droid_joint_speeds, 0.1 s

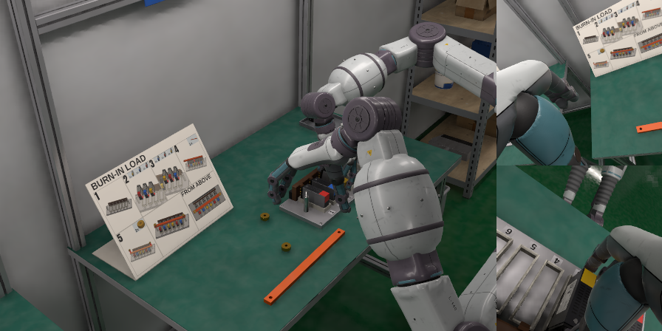R joints 132 42 -110 101 120 -83 -108, 653 -167 76, 22 -7 -97, -92 33 -23, 62, tips 22 3 154, 21 113 155, 9 56 79. L joints 93 71 -14 119 81 -109 34, 565 438 418, 0 0 -100, -100 0 0, 119, tips 21 14 152, 30 -130 154, 6 -130 154. Torso joints 401. Base. Camera 289 1453 1176, 32 -78 -54, -93 -36 -3

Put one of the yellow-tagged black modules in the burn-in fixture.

[0.00, 0.00, 0.00, 0.00, 0.00, 0.00, 0.00, 0.48, 0.000, 0.000, 0.000, -0.001, 0.011, 0.008, 0.000, 0.000, 0.000, 0.00, 0.00, 0.00, 0.00, 0.00, 0.00, 0.00, 0.00, 0.000, 0.000, 0.000, 0.000, 0.000, 0.000, 0.000, 0.000, 0.000, 0.000, 0.000, 0.000, 0.00]
